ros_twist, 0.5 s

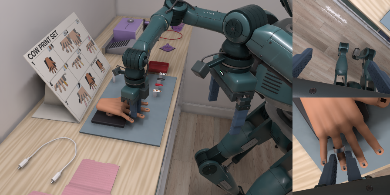R 528 -66 66, 0 0 -100, -62 -79 0, 18. L 367 219 277, 0 0 -100, 0 -100 0, 110. Base. Camera 635 644 666, -16 -78 -60, -98 19 1

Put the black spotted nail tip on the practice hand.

right_twist: {linear: {x: -0.005, y: 0.001, z: 0.033}, angular: {x: 0.00, y: 0.00, z: 0.00}}
right_gripper: {position: 0.018}
left_twist: {linear: {x: 0.000, y: 0.000, z: 0.000}, angular: {x: 0.00, y: 0.00, z: 0.00}}
left_gripper: {position: 0.110}
cmd_vel: {linear: {x: 0.000, y: 0.000}, angular: {z: 0.000}}
